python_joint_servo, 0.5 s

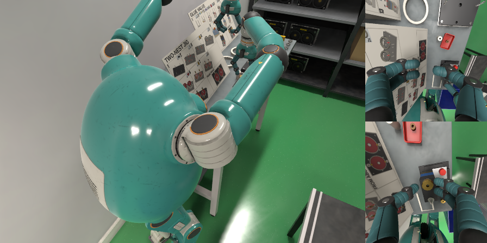R joints 111 12 -83 48 104 -87 133, 524 95 997, -1 1 -100, 25 -97 -2, 30, tips 0 -24 145, 12 24 147, -12 23 147. L joints 119 54 -102 56 -61 92 -45, 587 264 1110, -1 0 -100, 37 -93 0, 23, tips 0 21 129, 12 -19 130, -12 -19 130. Torso joints 474. Base. Camera -222 -502 1619, 40 59 -70, 80 -60 -4
right.servo_j([1.943, 0.215, -1.445, 0.843, 1.822, -1.527, 2.329])
right.gripper.move(0.030)
right.move_thumb(0.000, -0.024, 0.145)
right.move_index(0.012, 0.024, 0.147)
right.move_middle(-0.012, 0.023, 0.147)
left.servo_j([2.078, 0.942, -1.779, 0.982, -1.062, 1.612, -0.784])
left.gripper.move(0.023)
left.move_thumb(0.000, 0.021, 0.129)
left.move_index(0.012, -0.019, 0.130)
left.move_middle(-0.012, -0.019, 0.130)
torso.move(0.474)
base.move(0.000, 0.000, 0.000)

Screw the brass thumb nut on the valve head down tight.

right.servo_j([1.919, 0.231, -1.384, 0.875, 1.764, -1.552, 1.255])
right.gripper.move(0.031)
right.move_thumb(0.000, -0.025, 0.145)
right.move_middle(-0.012, 0.024, 0.147)
left.servo_j([2.077, 0.941, -1.780, 0.981, -1.062, 1.612, -0.784])
left.gripper.move(0.022)
